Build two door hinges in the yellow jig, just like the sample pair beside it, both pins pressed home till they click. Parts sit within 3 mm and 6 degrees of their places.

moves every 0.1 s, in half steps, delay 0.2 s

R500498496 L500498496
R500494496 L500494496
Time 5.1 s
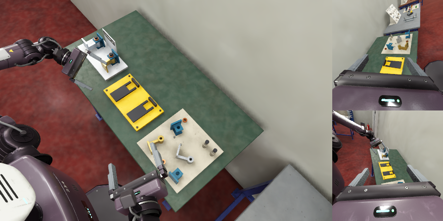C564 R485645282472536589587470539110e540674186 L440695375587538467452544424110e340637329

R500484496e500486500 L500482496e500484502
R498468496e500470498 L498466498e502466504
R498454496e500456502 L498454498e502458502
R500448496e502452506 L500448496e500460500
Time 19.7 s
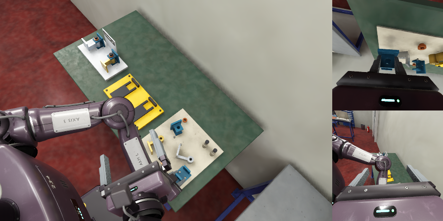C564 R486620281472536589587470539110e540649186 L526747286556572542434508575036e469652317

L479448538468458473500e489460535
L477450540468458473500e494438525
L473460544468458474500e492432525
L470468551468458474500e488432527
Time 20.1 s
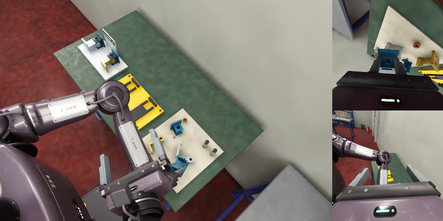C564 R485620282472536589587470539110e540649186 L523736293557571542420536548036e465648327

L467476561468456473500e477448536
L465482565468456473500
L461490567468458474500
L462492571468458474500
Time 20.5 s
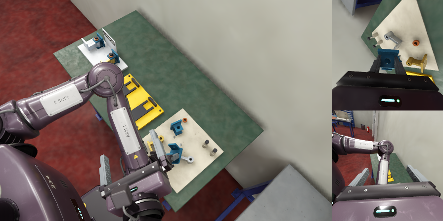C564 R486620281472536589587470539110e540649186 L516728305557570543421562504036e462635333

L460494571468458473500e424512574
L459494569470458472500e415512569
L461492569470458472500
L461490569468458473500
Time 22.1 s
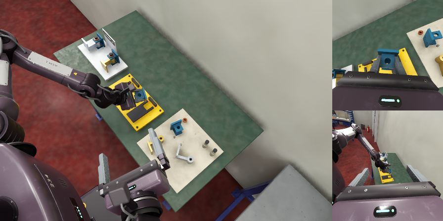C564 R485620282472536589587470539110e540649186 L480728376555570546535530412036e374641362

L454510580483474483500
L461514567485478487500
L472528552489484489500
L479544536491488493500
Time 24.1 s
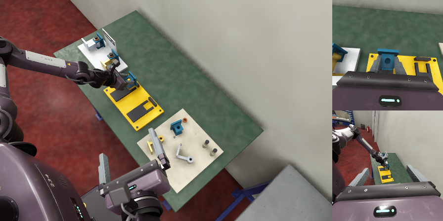C564 R485620282472536589587470539110e540649186 L465743405554570547564502423036e370644360

L504514500511500507500
L504512498506500505500
L502506498
L504500496
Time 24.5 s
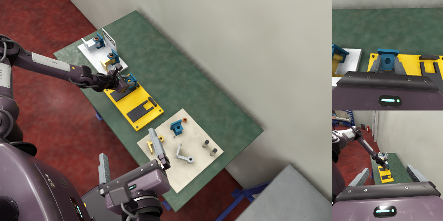C564 R485620282472536589587470539110e540649186 L465747406551569552563511423036e374645361

L504498494
L502498496498500494500
L498500498491500491500
L496502500489500491500
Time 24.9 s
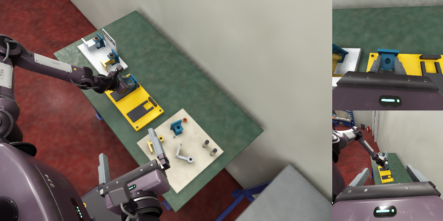C564 R485620282472536589587470539110e540649186 L465749405550569552564512424036e376646362

L494504500491500491500
L494502500
hold
hold
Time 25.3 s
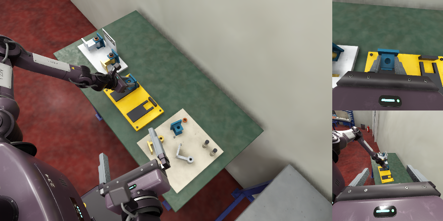C564 R485620282472536589587470539110e540649186 L465750406554570547564502423036e375646361

hold
hold
L496498496
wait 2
L498500498500500502514
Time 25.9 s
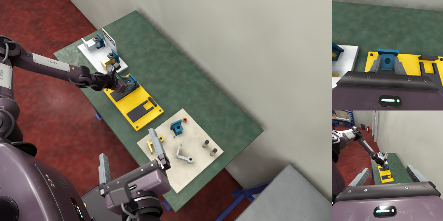C564 R485620282472536589587470539110e540649186 L465750406555569547564501423036e374646361

hold
hold
hold
hold
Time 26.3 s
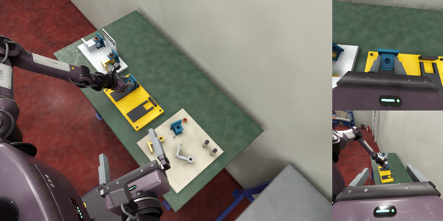C564 R485620282472536589587470539110e540649186 L465750406555569547564501423036e374646361

hold
L497486492
L491466487
L489454483
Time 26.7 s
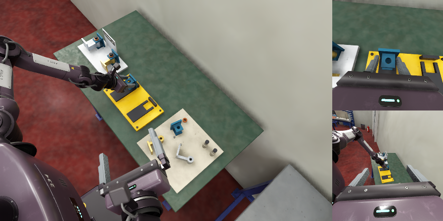C564 R485620282472536589587470539110e540649186 L464750406554570547564502423050e374646361

L494452478
L510462471500502500500
L531476461498506500500
L550486448498508502473
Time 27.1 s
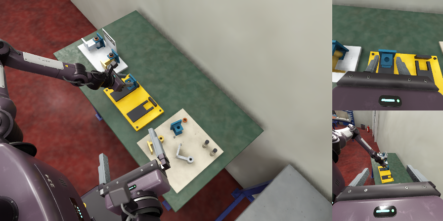C564 R485620282472536589587470539110e540649186 L462742403554570547564502423050e368643359

R502500498 L567486432498510502500
L574482424498510502500
L576482422498510502500e556504520
L576482422498510502500e568500521
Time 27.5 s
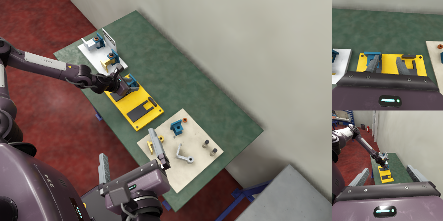C564 R485620282472536589587470539110e540649186 L471739394556570544560502420050e371644360

L576484420498512502500
L576484422498512502500
L574482424498510502500
L568484428498510502500
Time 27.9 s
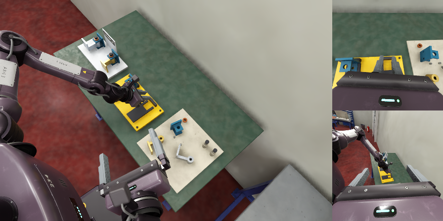C564 R485620282472536589587470539110e540649186 L490735376558572537553501415023e384644364

L559488437498508502500
L554492446498508502500
L552496448498508502500
L550504450498506500500e568506493
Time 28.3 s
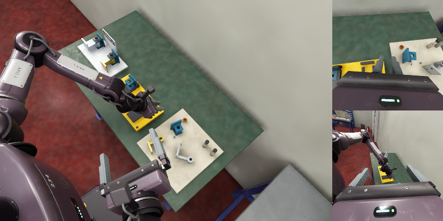C564 R485620282472536589587470539110e540649186 L505732360559574532547501412023e399646366

L550514454498506500500
L543524466498506500500
L529532482500504500500
L513526493
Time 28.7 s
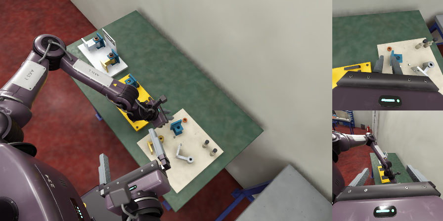C564 R485620282472536589587470539110e540649186 L517733350560575528542500409023e413648364

L502512498
hold
hold
hold
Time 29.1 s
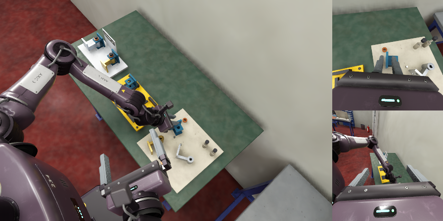C564 R485620282472536589587470539110e540649186 L522739348561575527540500409023e418651363

L504514502500496500500
L510530505500492502500
L512534505
L508528503500496500500
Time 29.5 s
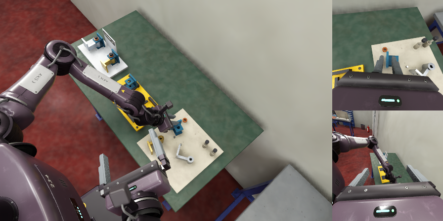C564 R485620282472536589587470539110e540649186 L522740348560575528541500409023e419652362

L502516502
hold
L496498500
L496498498500500500477
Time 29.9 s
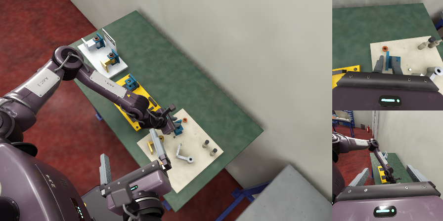C564 R486620282472536589587470539110e540649186 L524746349559575529544500410023e423655360

hold
hold
hold
hold
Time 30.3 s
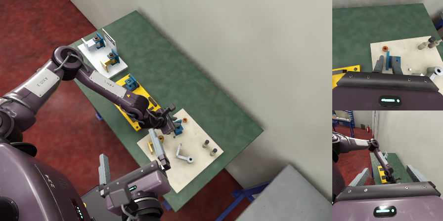C564 R485620282472536589587470539110e540649186 L524746349559575529545500410022e423655360

hold
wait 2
L498486500
L494476504500504500500
L487472513500518498500
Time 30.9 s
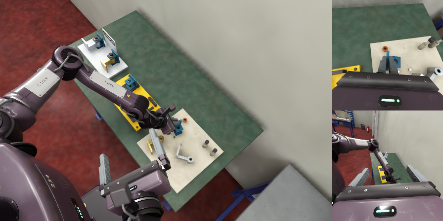C564 R485620282472536589587470539110e540649186 L524746349559575529545500410007e423655360

L474474522500532498500
L461474535500546498500
L453470542500556498500
L448470546500560498500
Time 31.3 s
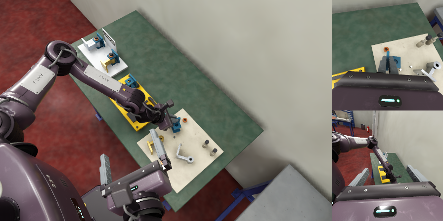C564 R486620282472536589587470539110e540649186 L521742351562576522533500405007e416651363

L448470546500562498500
L450470546502562500500e472470504
L451470544502560500500e490468501
L455474540500552500500
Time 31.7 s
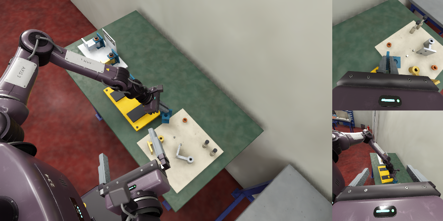C564 R485620282472536589587470539110e540649185 L512737360566575496495499400007e401644366

L459480533500544500500
L462484529502540498500
L464490529502538500500e528498500
L464502527500538500500
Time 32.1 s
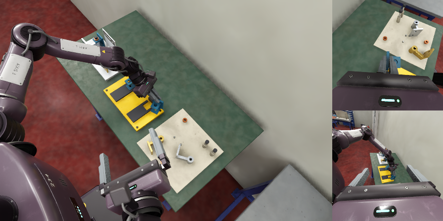C564 R485620282472536589587470539110e539649185 L501732370557575467451500413007e399638366

L468510525500536500500
L475524518500526500500
L489530507500514500500
L494522498
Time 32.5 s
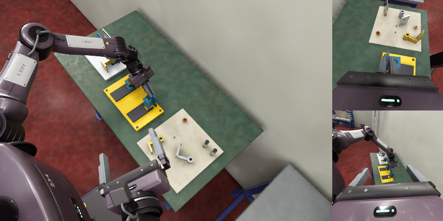C564 R485620282472536589587470539110e539649185 L493733377546575453428500430007e406638366

hold
hold
hold
L498496498
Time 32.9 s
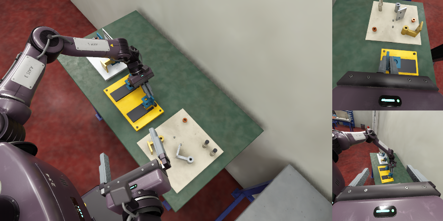C564 R485620282472536589587470539110e540649185 L492738378543575450424500435007e410640366

hold
L502500496502500502500
L504506494506500505500
L505512494509500507500
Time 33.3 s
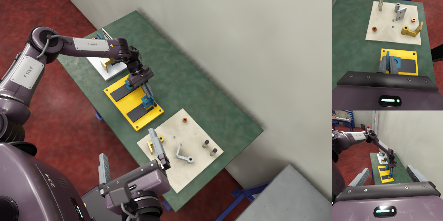C564 R485620282472536589587470539110e539649185 L491738378543575450424500435007e410640366

L508514495511500509500
L508512497509500507500
L504508498
L502506498
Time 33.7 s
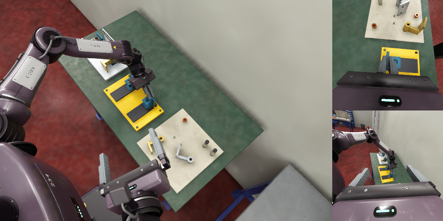C564 R485620282472536589587470539110e539649185 L493741378538581455424500435007e413640365

L502502496
L502498496498500496500
L500498498493500493500
L496500500491500491500
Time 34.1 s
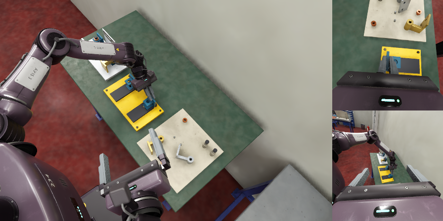C564 R485620282472536589587470539110e539649185 L494743377537582456424500435007e415641365

L492504503489500491500
L492502503491500493500
hold
L498500498
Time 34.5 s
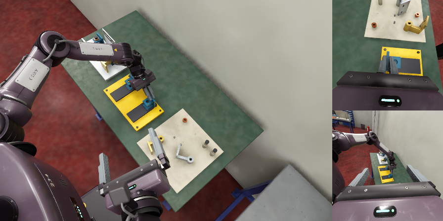C564 R485620282472536589587470539110e539649185 L493744378541577451424500435007e414644365

hold
hold
Re502510524 L498496498500500500500
hold
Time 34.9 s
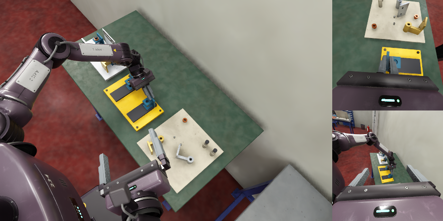C564 R485620282472536589587470539110e539649185 L493744378543575449424500435007e414645364

hold
hold
hold
L500498496500500500510
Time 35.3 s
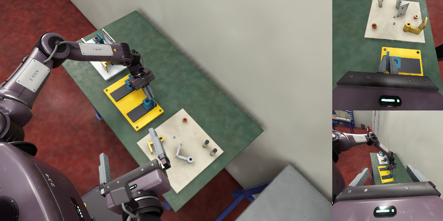C564 R485620282472536589587470539110e540650188 L492744379543575449424500435007e414645364

hold
hold
hold
L498494498
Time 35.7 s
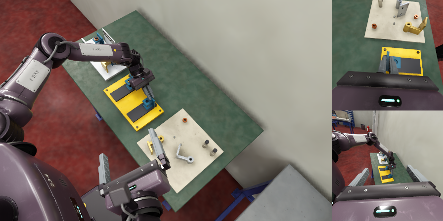C564 R485620282472536589587470539110e540650188 L493744379543575449424500435012e414645364

L492476503502500500500
L487460507502498500500
L486454501500494500500
L487460489500490500500
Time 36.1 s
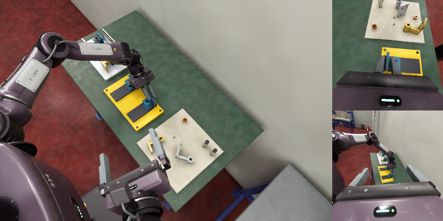C564 R485620282472536589587470539110e540650188 L492742379543575450424500435017e413644365

L494474470500482500500
L498488448500470502500
L498492424500458502500
L496490406500448500540
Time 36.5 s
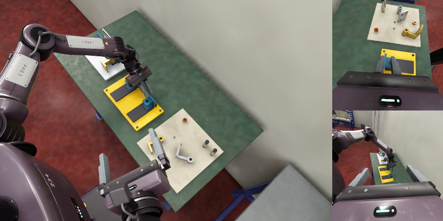C564 R485620282472536589587470539110e540650188 L490735377547575454429500429017e403638366

L496490396500442498540
L498488396500440498540
L498490396500442500540
L496490398500442500538
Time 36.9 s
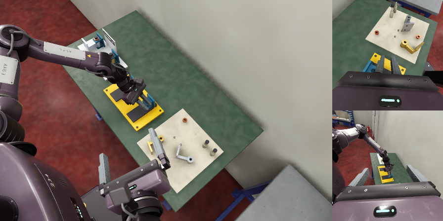C564 R485620282472536589587470539110e540650188 L490733361558576471455500410017e384640365

L495494408500446500500
L495498418500452500500e549518510
L496506424502454500500e577524512
L496516428502456500500e593536509
